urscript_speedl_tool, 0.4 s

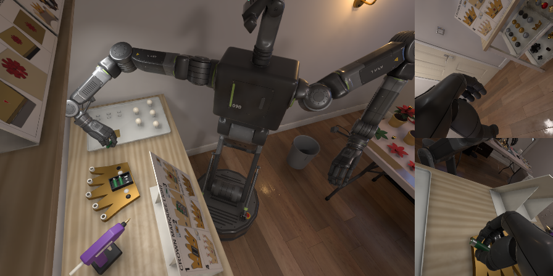R -411 766 615, 0 100 0, 97 0 -25, 9, tips 15 34 124, 23 58 125, 6 59 125, -10 43 56, -22 41 51. L 580 734 441, 14 89 -42, 85 11 52, 60, tips 15 -9 124, 21 -84 125, 4 -84 125, -12 -85 122, -27 -84 111. Base. Camera 896, 4 75 66, 100 -5 0

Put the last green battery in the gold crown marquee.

speedl(in_tool([-0.136, 0.137, 0.027, -0.01, 0.00, -1.22]), a=5) # right
rq_move(255) # right
set_thumb([0.000, 0.000, 0.000]) # right
set_index([0.000, 0.000, 0.000]) # right
set_middle([0.000, 0.000, 0.000]) # right
set_ring([0.000, 0.000, 0.000]) # right
set_little([0.000, 0.000, 0.000]) # right
speedl(in_tool([0.000, 0.000, 0.000, 0.00, 0.00, 0.00]), a=5) # left
rq_move(96) # left
set_thumb([0.000, 0.000, 0.000]) # left
set_index([0.000, 0.000, 0.000]) # left
set_middle([0.000, 0.000, 0.000]) # left
set_ring([0.000, 0.000, 0.000]) # left
set_little([0.000, 0.000, 0.000]) # left
set_base([0.000, 0.000, 0.000])
